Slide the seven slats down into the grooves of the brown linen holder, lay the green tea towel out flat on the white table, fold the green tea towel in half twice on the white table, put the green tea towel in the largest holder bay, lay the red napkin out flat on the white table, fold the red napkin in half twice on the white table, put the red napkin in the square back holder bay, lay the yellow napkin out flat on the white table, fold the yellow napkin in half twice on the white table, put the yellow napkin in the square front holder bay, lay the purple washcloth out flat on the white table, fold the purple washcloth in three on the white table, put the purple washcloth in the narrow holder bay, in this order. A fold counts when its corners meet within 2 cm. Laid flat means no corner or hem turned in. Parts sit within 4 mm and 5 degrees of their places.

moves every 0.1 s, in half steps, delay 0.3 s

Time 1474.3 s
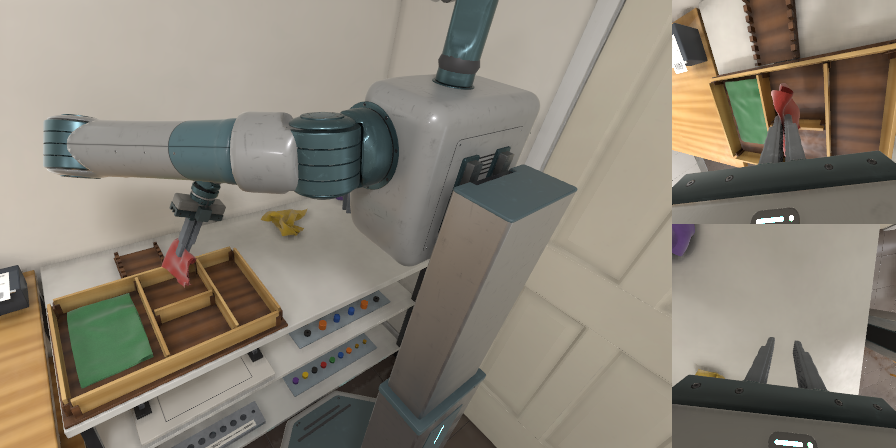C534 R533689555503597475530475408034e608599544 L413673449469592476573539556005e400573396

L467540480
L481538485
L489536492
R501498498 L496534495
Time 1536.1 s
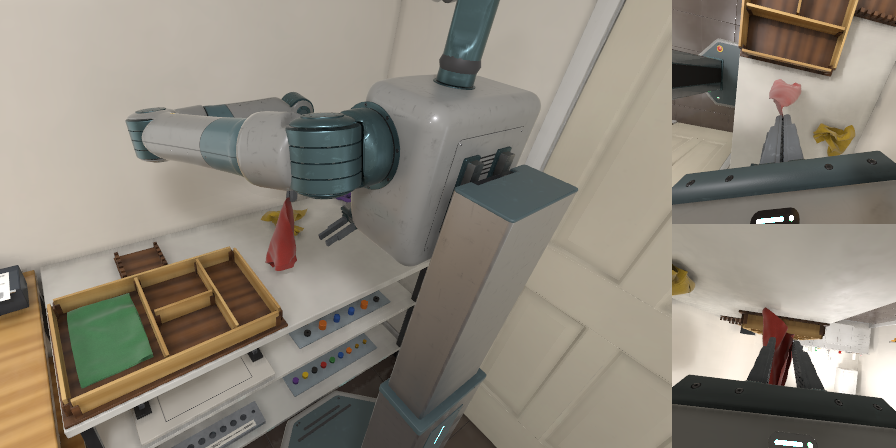C534 R511689504425534443561501421030e634631513 L484640485500600501416500554002e417579433

hold
hold
hold
hold
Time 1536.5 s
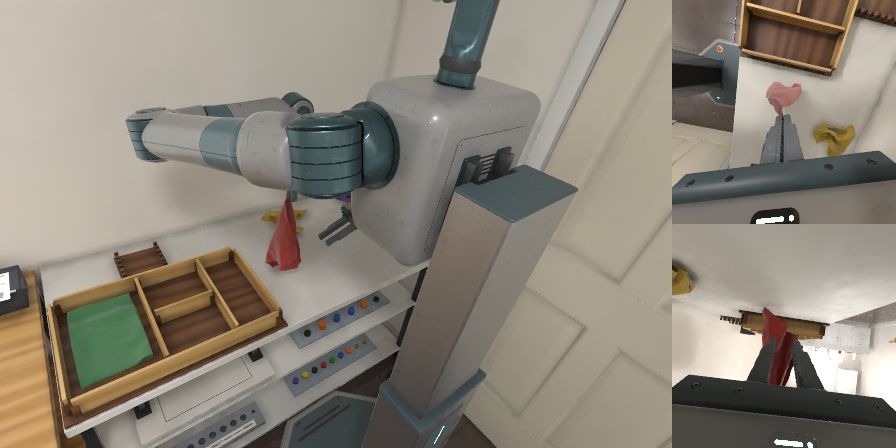C534 R511689504425534443561501421030e634631513 L484641485500600501416500554002e417579433

hold
hold
hold
hold
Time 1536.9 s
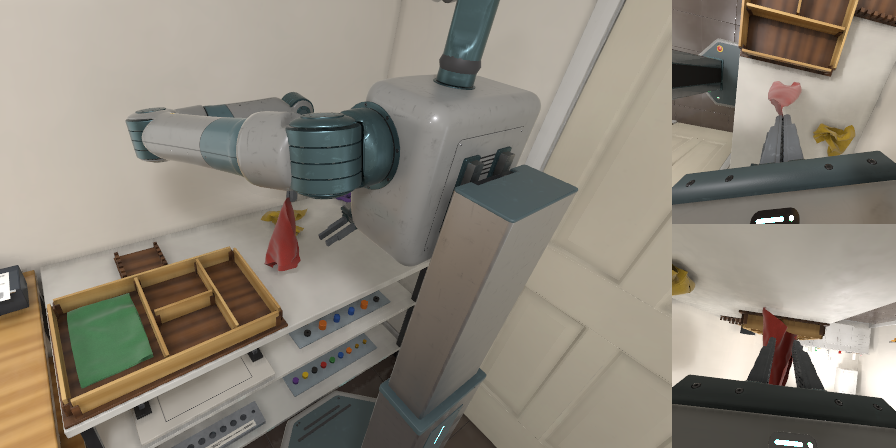C534 R511689504425534443561501421030e634631513 L484641485500600501416500554002e417579433

hold
hold
hold
L500498497
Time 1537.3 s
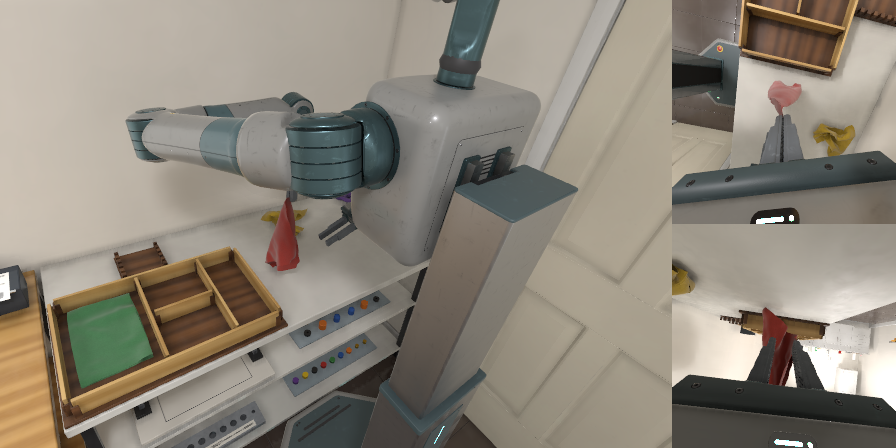C534 R511689504425534443561501421030e634631513 L484641485500600501416500554002e417579433

hold
hold
hold
hold
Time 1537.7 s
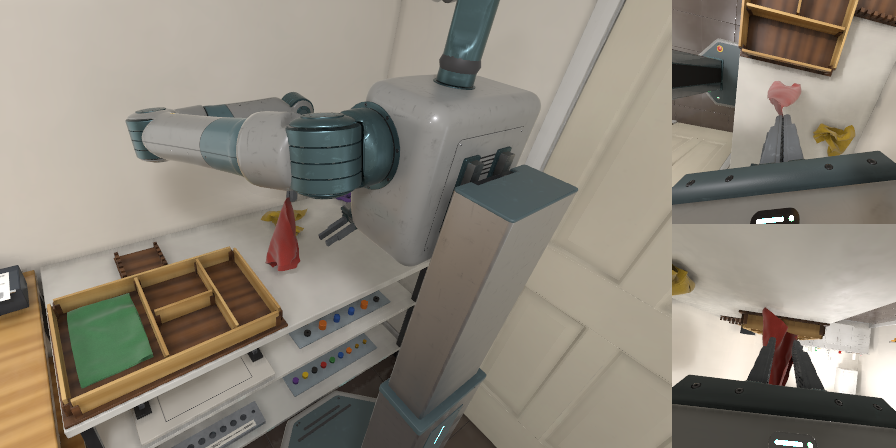C534 R511689504425534443561501421030e634631513 L484641485500600501416500554002e417579433

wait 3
L500496497500496500500
L501496498500492500500
L501492498500484500500
L501490498500476500500
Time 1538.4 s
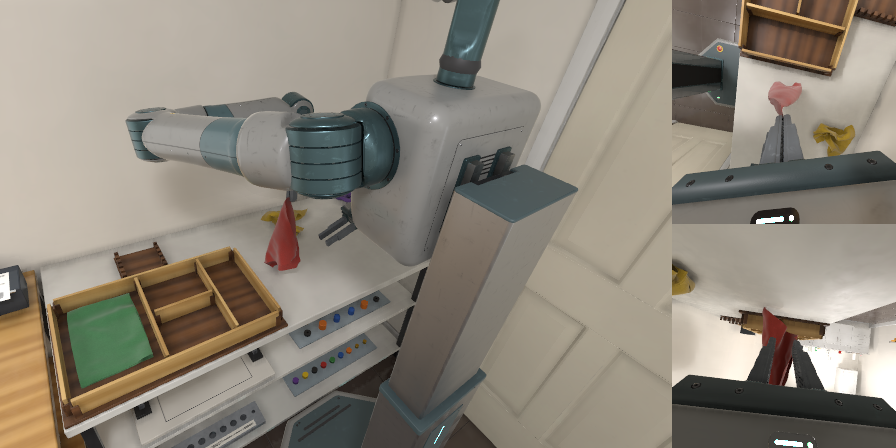C534 R511689504425534443561501421030e634631513 L484640485500600501416500554002e417579433

L500488497500470500500
L501488496500466500500
L501488496500464500500
L501486496500464500500
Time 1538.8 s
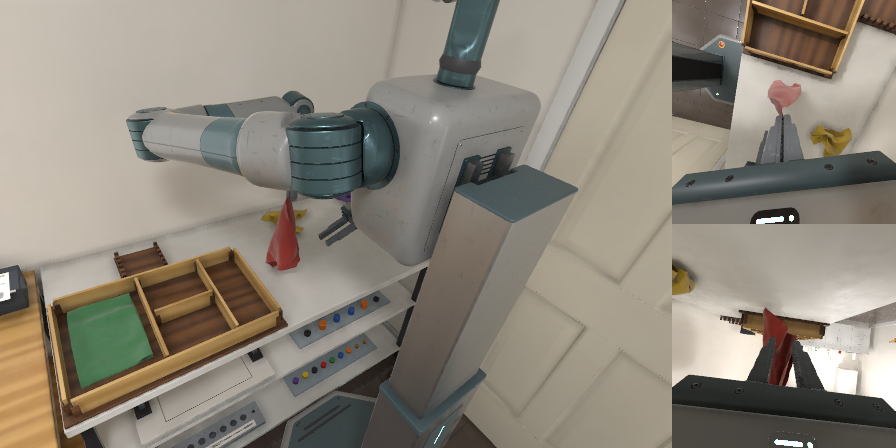C534 R511689504425534443561501421030e634631513 L484640486500600501412500547002e417579433

L500486497500464500500
L500486497500464500500
L500486497499464502500
L500486497499464502500e501492506
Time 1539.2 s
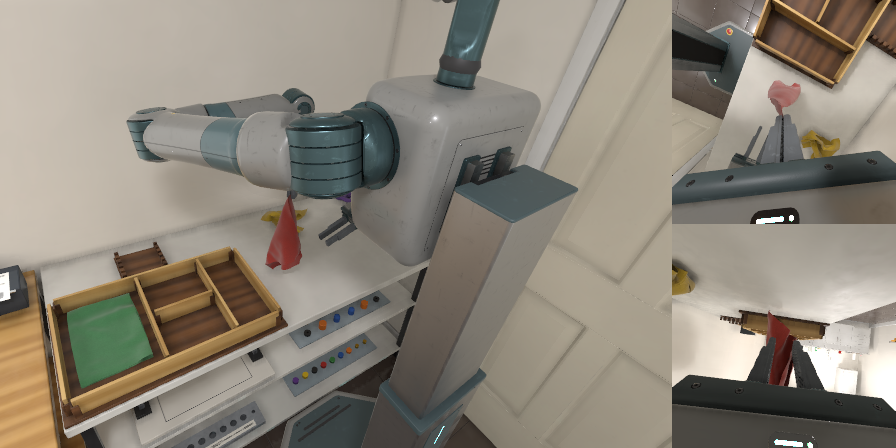C534 R511689504425534443561501421030e634631513 L484638485500600500404500528002e417579433

L500486497500464500500
L501486496500464500500
L501486496500466500500
L501486496500466500500
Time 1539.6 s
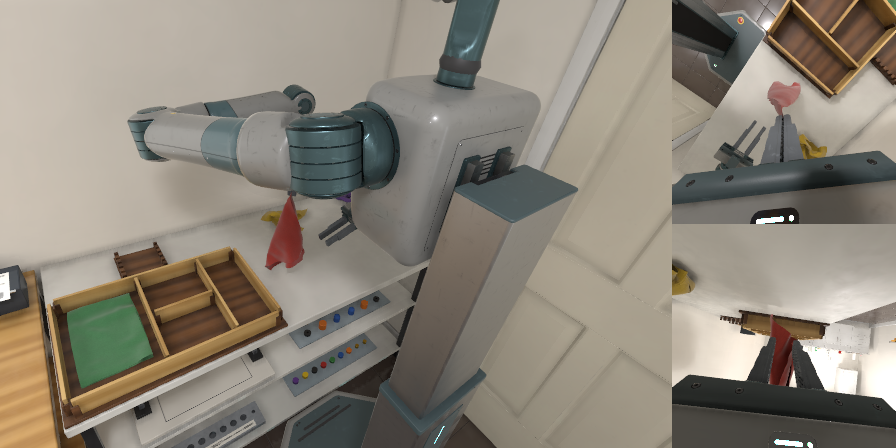C534 R511689504425534443561501421030e634631513 L484636486499600500400499507002e418578434

L501486498500464500500
L501488498500464500500e498480503
L500488497500464500500e495464504
L500486497500464500500e493464502
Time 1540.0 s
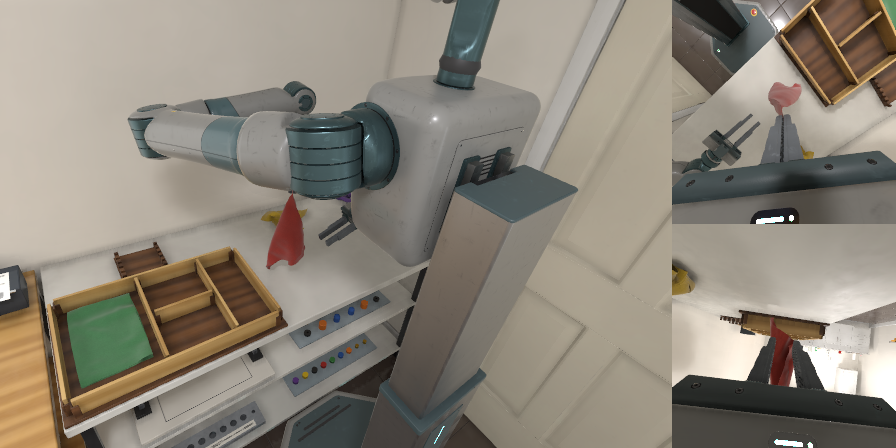C534 R511689504425534443561501421030e634631513 L484634485499600500401499487002e418577434

L501486496500464500500
L501486496500464500500
L500486497500464500500
L500486497500466500500
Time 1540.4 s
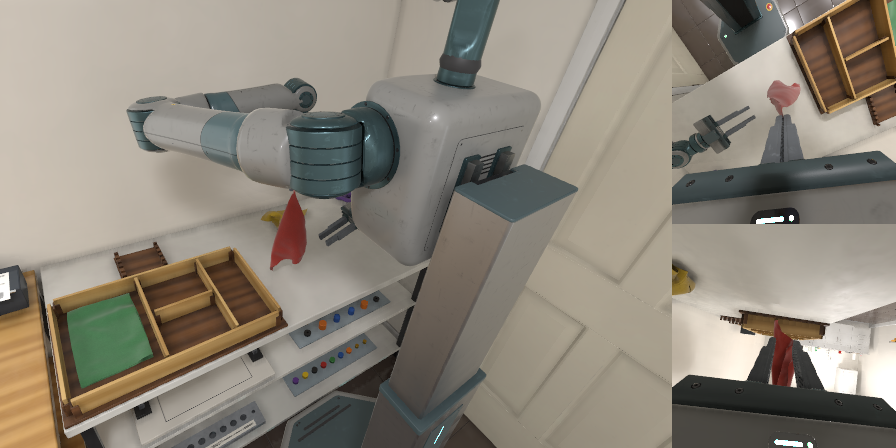C534 R511689504425534443561501421030e634631513 L484632486499600500406499466002e417573435

L501486496500466500500
L501488496500468500500
L501490496500474500500
L500492497500482500500
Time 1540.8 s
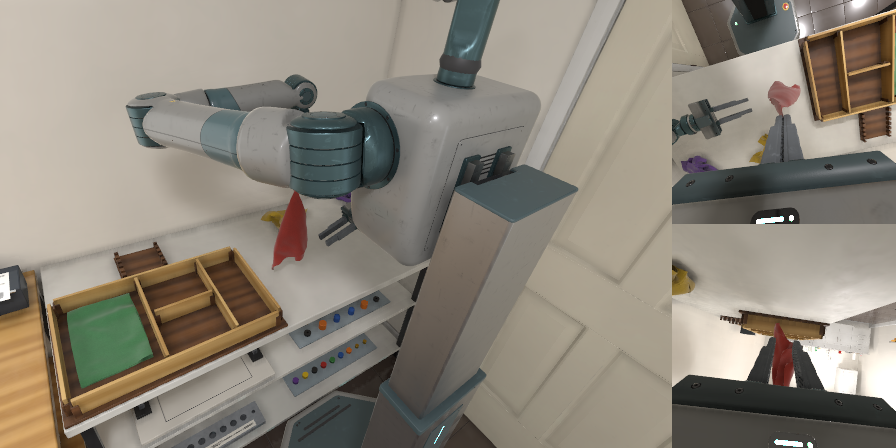C534 R511689504425534443561501421030e634631513 L484630486499600499415499447002e417572435

L500494497500488500500
hold
hold
hold
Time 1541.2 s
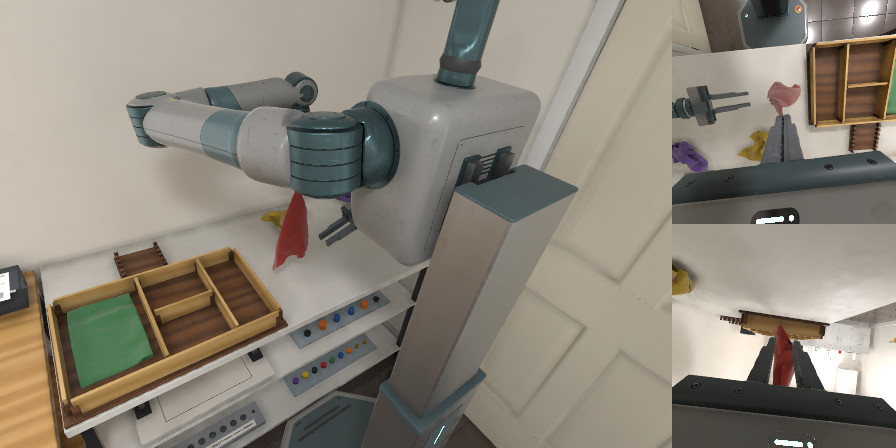C534 R511689504425534443561501421030e634631513 L484628485499600499424499434002e417572436

hold
hold
hold
hold
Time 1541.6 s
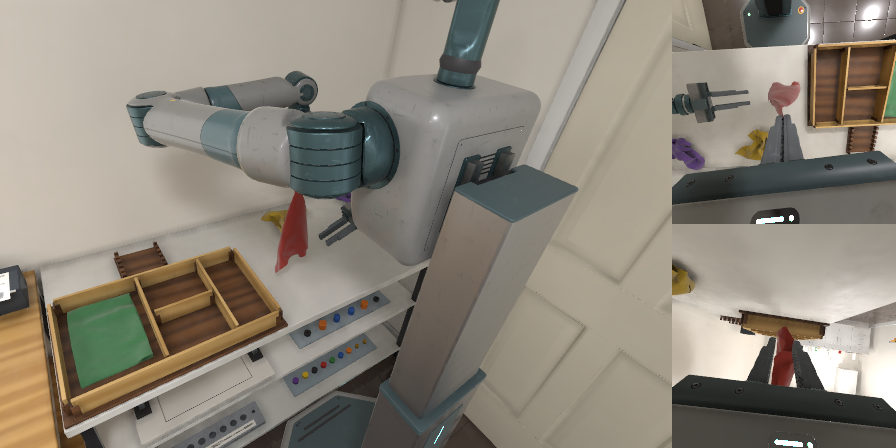C534 R511689504425534443561501421030e634631513 L484628486499600499426499432002e417571436

hold
hold
hold
hold
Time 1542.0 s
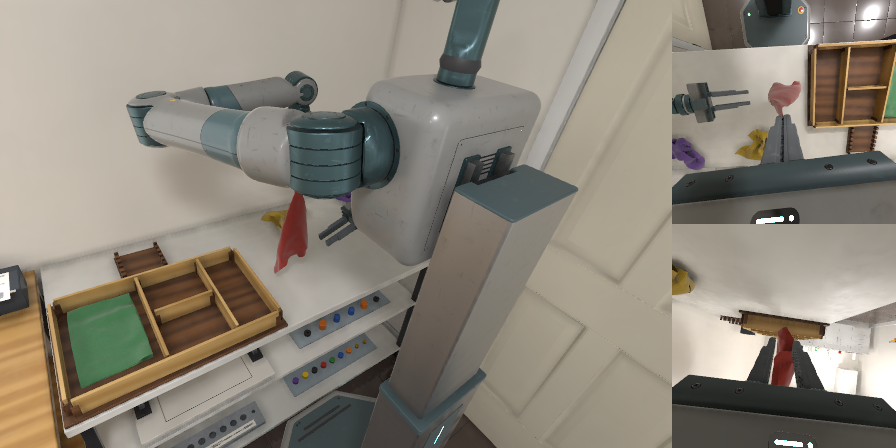C534 R511689504425534443561501421030e634631513 L484628486499600499426499432002e417571436

hold
hold
hold
hold
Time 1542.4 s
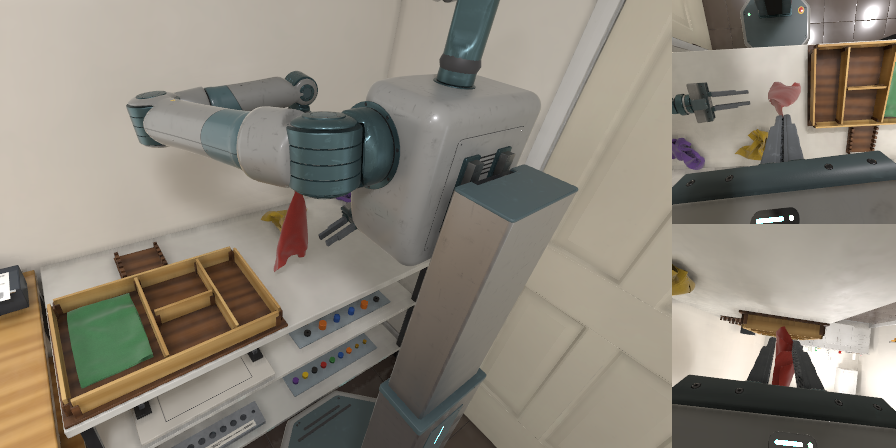C534 R511689504425534443561501421030e634631513 L484628486499600499426499432002e417571436

hold
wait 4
R504496505501500496500
R509494517503500490500
R518490536506500479500
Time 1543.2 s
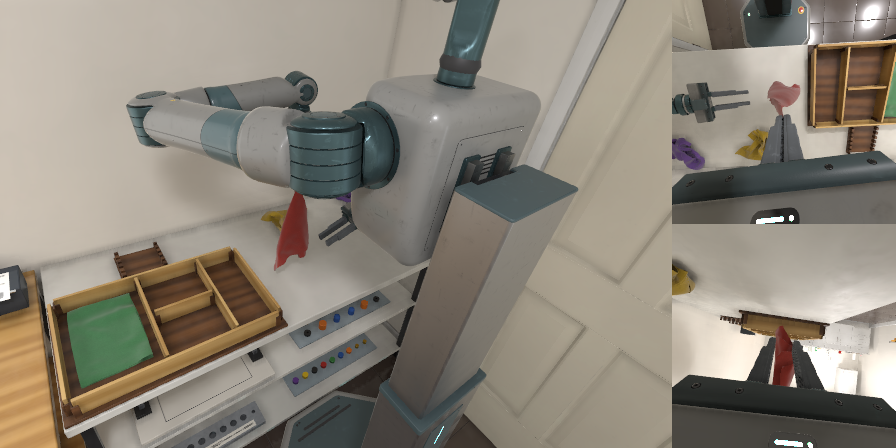C534 R511689504425534443561501421030e634631513 L484628486499600499426499432002e417571436

R526486552507500470500
R530484566508500463500
R535484572509500459500 L501498498
R536482575510500457500 L506498502
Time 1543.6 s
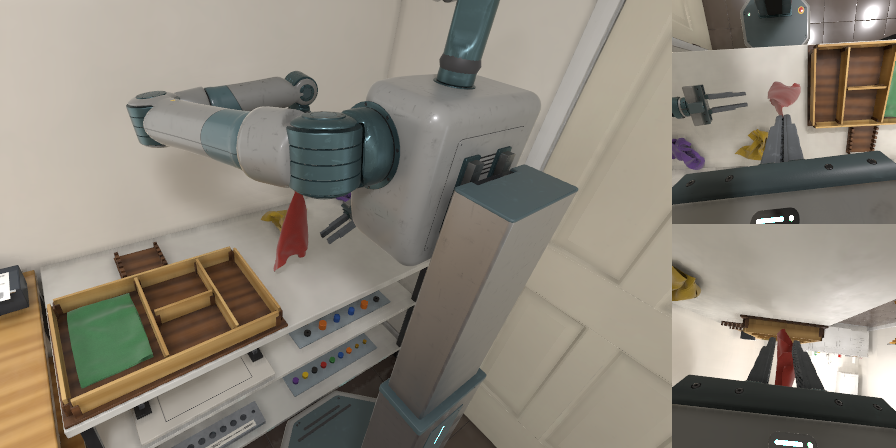C534 R513688508428540444561498421030e635628515 L484628486499600499426499432002e417571436

R537482576510500457500e483432562 L514498508
R537482576510502457500 L528498519
R536484575512502458500 L543498530
R534488571513504457500 L554496541
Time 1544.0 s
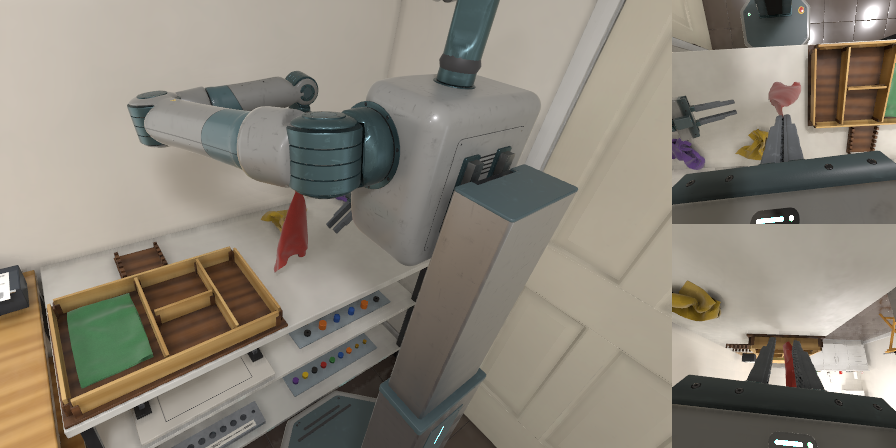C534 R518686520439559447559488420030e635617526 L485628486499600499426499432002e417571436

R533494568514504458504 L562496547501500498500
R531498564514506458500 L565496550
R530502563516506459500 L568498549
R527502563516506459500 L568500549503500500500
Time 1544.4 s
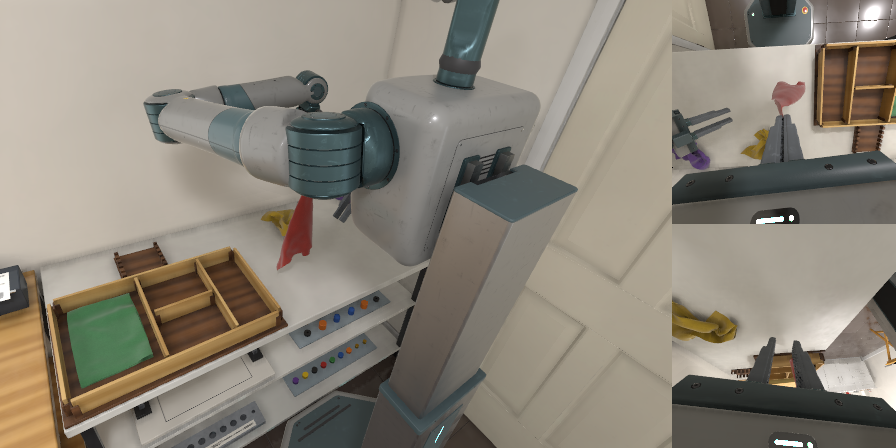C534 R524684533455575452553480418030e631607534 L492628492499600499426499432002e423572443

R528502562516508459500 L568502549
R528502562516508459500 L567504551
R530502563516508459500 L565506550
R531502561516506459500 L565508550
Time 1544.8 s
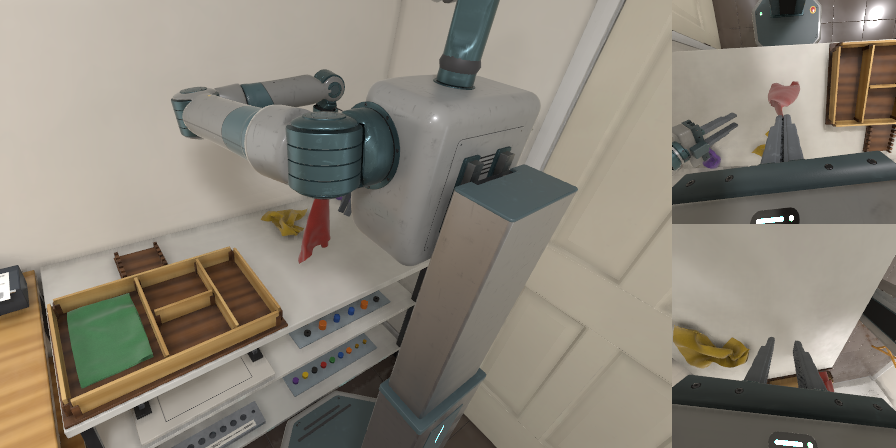C534 R530684544472587460545475414034e625602539 L503628501500600499426499432002e432572453

R528500556515506464500 L565510550e567498544
R522500544513506470500 L566510548
R516498532510504477500 L565510550
L565510547
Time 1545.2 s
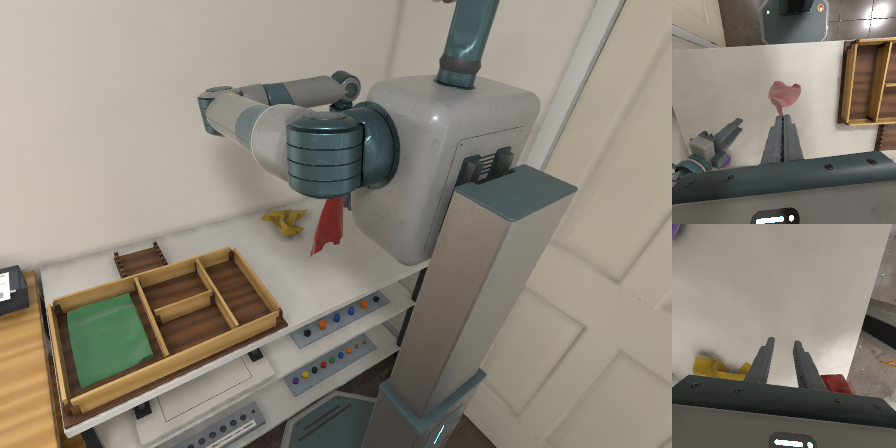C534 R535685555492595469535474410034e617599543 L514629510500600499426499432002e444572461

R505496506 L560510543
L547508534
L535504524
L519502512
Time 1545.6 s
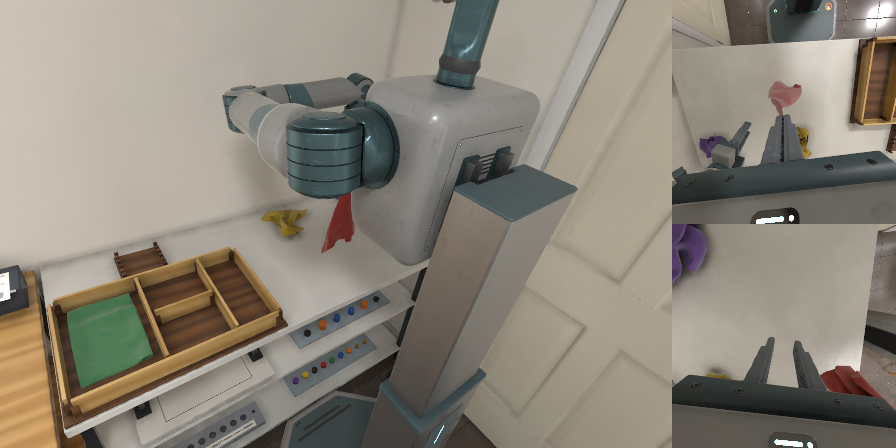C534 R537685561503596474530474408034e611597545 L525631519500600499426499432002e456572469

hold
hold
hold
hold
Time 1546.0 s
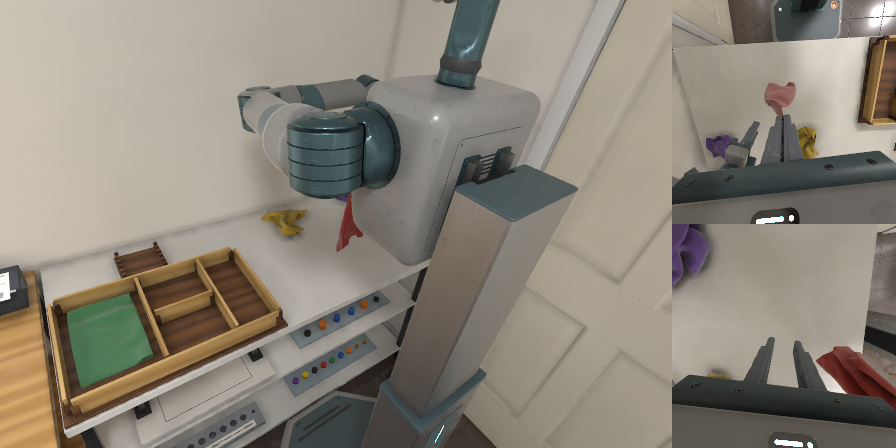C534 R537685561503597474530474408034e610597545 L531632524500600499426499432002e463572472

hold
hold
hold
L495504494
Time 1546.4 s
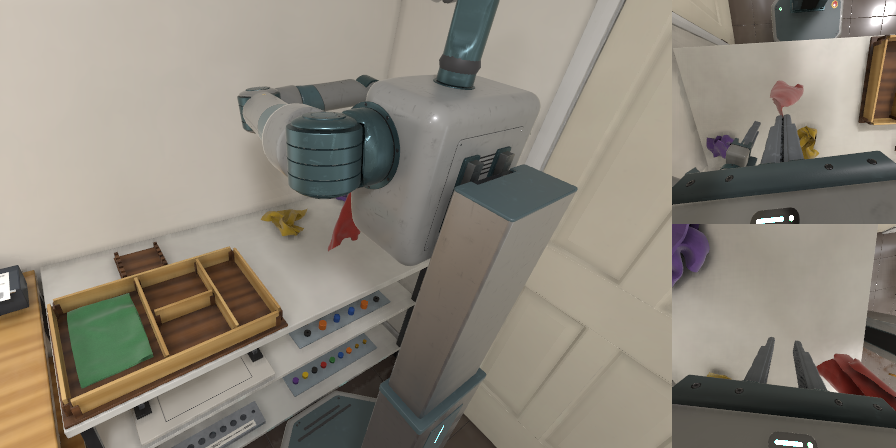C534 R537685561503597474530474408034e610597545 L531633524500600500426500432002e463572472

L490512490
L481528485
L475540481
L467548475
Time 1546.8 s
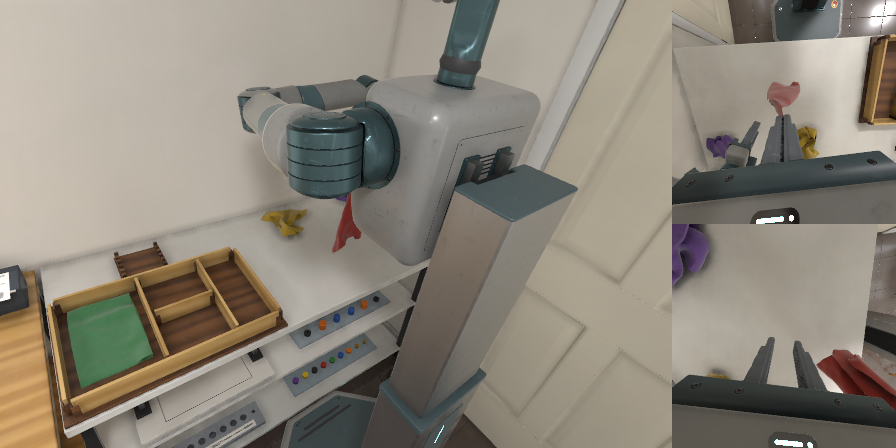C534 R537685561503597474530474408034e610597545 L531633524500600500426500432002e463572472

L463550472500502500500
L461550468498504499500
L459550468500506500500e461526472
L458548466500506500500e459524471
